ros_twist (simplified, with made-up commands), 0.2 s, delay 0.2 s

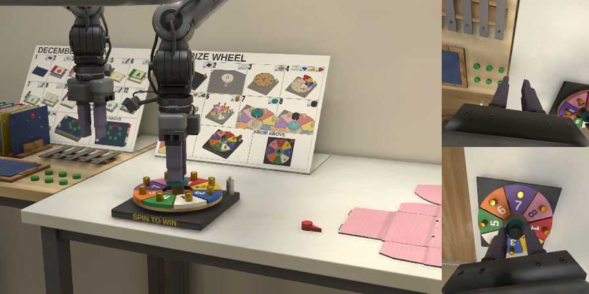R 269 0 77, 0 0 -100, 95 30 0, 37. L 379 270 111, 0 0 -100, -2 -100 0, 29. Base. Camera -765 -542 421, 89 39 -24, 40 -92 -1

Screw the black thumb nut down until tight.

right_twist: {linear: {x: -0.003, y: 0.000, z: -0.001}, angular: {x: 0.00, y: 0.00, z: 2.20}}
right_gripper: {position: 0.032}
left_twist: {linear: {x: 0.000, y: 0.000, z: 0.000}, angular: {x: 0.00, y: 0.00, z: 0.00}}
left_gripper: {position: 0.029}
cmd_vel: {linear: {x: 0.000, y: 0.000}, angular: {z: 0.00}}
